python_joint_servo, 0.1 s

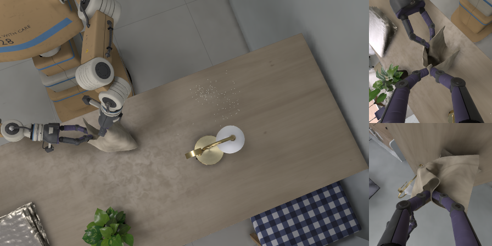R joints 97 15 -101 84 -16 0 -37, 528 100 935, 34 83 -44, -80 1 -60, 0, tips 0 -7 148, 0 9 148. L joints 129 13 -127 48 -66 60 93, 547 188 1023, 11 -42 -90, -72 60 -37, 0, tips 0 7 147, 0 -10 147. Torso joints 383. Camera 772 382 1937, -16 6 -99, 36 93 0
right.servo_j([1.686, 0.256, -1.770, 1.467, -0.273, 0.006, -0.654])
right.gripper.move(0.000)
right.move_thumb(0.000, -0.007, 0.148)
right.move_index(0.000, 0.009, 0.148)
left.servo_j([2.243, 0.225, -2.220, 0.830, -1.147, 1.049, 1.618])
left.gripper.move(0.000)
left.move_thumb(0.000, 0.007, 0.147)
left.move_index(0.000, -0.010, 0.147)
torso.move(0.383)

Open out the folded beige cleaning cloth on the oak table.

right.servo_j([1.767, 0.261, -1.827, 1.490, -0.250, 0.016, -0.738])
right.move_thumb(0.000, 0.007, 0.142)
right.move_index(0.000, -0.009, 0.140)
left.servo_j([2.264, 0.244, -2.270, 0.814, -1.103, 1.116, 1.551])
left.move_thumb(0.000, -0.004, 0.142)
left.move_index(0.000, 0.006, 0.140)
